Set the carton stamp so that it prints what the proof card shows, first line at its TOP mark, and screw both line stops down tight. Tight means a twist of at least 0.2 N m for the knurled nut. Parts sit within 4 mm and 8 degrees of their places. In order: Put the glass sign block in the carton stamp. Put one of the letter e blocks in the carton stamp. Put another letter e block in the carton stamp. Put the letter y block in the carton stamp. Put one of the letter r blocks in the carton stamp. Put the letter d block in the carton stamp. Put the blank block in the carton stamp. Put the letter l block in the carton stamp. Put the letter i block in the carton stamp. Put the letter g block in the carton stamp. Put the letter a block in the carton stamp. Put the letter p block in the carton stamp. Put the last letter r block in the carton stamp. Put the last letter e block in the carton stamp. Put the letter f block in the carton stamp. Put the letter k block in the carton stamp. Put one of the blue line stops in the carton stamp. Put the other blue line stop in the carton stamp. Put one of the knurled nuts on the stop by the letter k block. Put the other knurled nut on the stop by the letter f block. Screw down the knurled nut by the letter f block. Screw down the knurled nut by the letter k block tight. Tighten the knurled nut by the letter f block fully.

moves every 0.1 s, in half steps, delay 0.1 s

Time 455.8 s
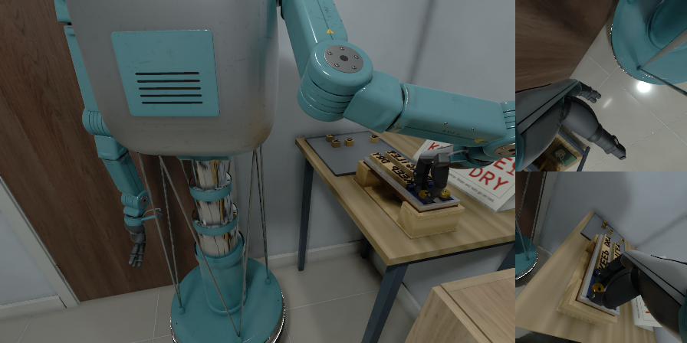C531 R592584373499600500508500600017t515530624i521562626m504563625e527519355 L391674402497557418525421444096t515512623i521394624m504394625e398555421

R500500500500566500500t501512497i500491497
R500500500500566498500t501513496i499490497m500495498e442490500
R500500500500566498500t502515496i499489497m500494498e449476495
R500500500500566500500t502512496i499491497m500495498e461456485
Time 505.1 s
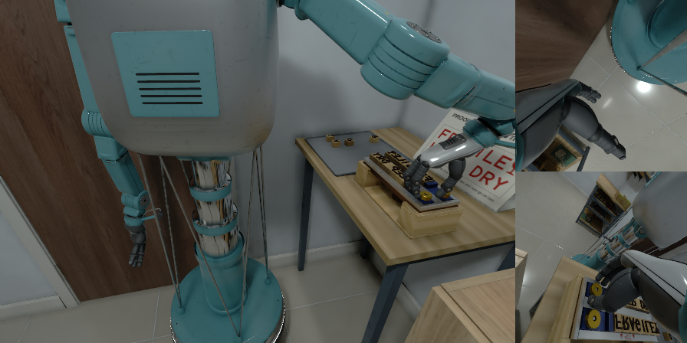C531 R593583372499600500401499515032t515523624i521570625m504570625e555512360 L391674402497557418525421444096t515512623i521394624m504394625e397555420

hold
hold
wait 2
Re503488497
Re511476493 Le499500496
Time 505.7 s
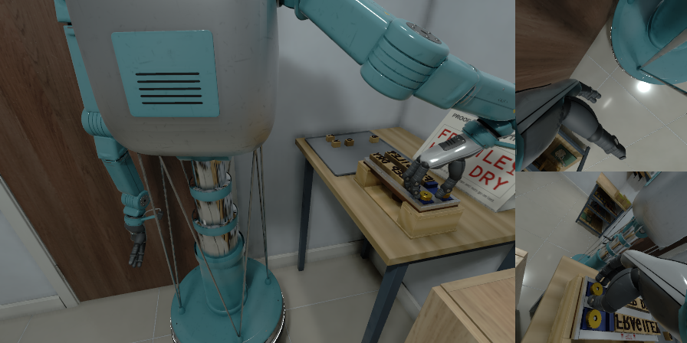C531 R593584372500600500401500515032t515523624i521570625m504570625e555512360 L391674401497557418525421444096t515512623i521394624m504394625e397555420

Rt500502501i500497500m500497500e513472493
Rt500504501i500495500m500495500 Le498500492
R500500500i500495500m500495500
Rt500506500i500495500m500495500
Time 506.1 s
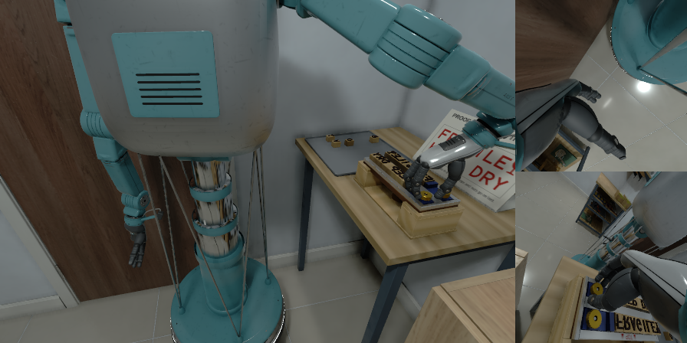C531 R593584372500600500401500515027t515525625i521567625m504567625e557507359 L391674402497557418525421444096t515512623i521394624m504394625e397555419

Rt500506500i500495500m500495500
Rt500506500i500499500m500495500
Rt500501499i500498499m500499499
Rt501507498i499495499m500498499
Rt501512496i499491497m501496498
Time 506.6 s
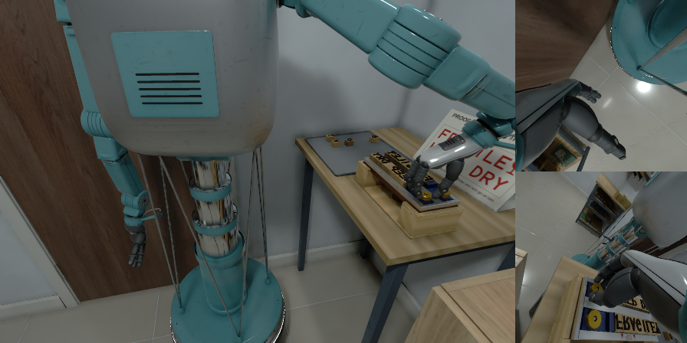C531 R593584372500600500401500515020t515529625i522564626m504564626e557507359 L391674402497557418525421444096t515512623i521394624m504394625e397555420

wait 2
R500500500m500495498
R500500500500502500500
R500500500500514500500
R500500500500528500500
R498500500500546500500
